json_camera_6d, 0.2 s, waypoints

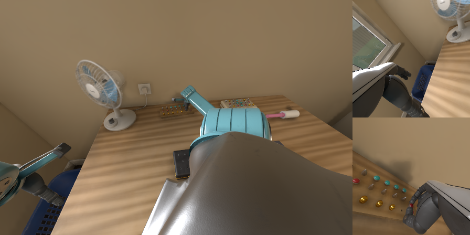R 77 -67 850, 2 70 71, 20 -70 69, 2, tips 18 34 106, 19 58 108, 6 44 66. L -335 185 298, 0 75 67, 93 25 -28, 96, tips 15 12 123, 21 -106 124, 4 -106 125. Base. Head -68 42. Camera 561, 0 -75 -67
{"right": {"position": [0.077, -0.067, 0.850], "rotation": [-0.980, -0.127, 0.153, 0.198, -0.699, 0.687], "gripper": 0.002, "thumb": [0.018, 0.034, 0.106], "index": [0.019, 0.058, 0.108], "middle": [0.006, 0.044, 0.066]}, "left": {"position": [-0.335, 0.185, 0.298], "rotation": [0.377, -0.617, 0.691, 0.926, 0.249, -0.283], "gripper": 0.096, "thumb": [0.015, 0.012, 0.123], "index": [0.021, -0.106, 0.124], "middle": [0.004, -0.106, 0.125]}, "base": [0.000, 0.000, 0.000], "head": [-1.182, 0.730]}

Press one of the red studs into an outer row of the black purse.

{"right": {"position": [0.078, -0.079, 0.830], "rotation": [-0.998, -0.035, 0.050, 0.060, -0.711, 0.700], "gripper": 0.000, "thumb": [0.018, 0.039, 0.104], "index": [0.020, 0.052, 0.105], "middle": [0.006, 0.044, 0.064]}, "left": {"position": [-0.335, 0.184, 0.298], "rotation": [0.378, -0.617, 0.690, 0.926, 0.248, -0.285], "gripper": 0.096, "thumb": [0.015, 0.012, 0.123], "index": [0.021, -0.106, 0.124], "middle": [0.004, -0.106, 0.125]}, "base": [0.000, 0.000, 0.000], "head": [-1.180, 0.731]}
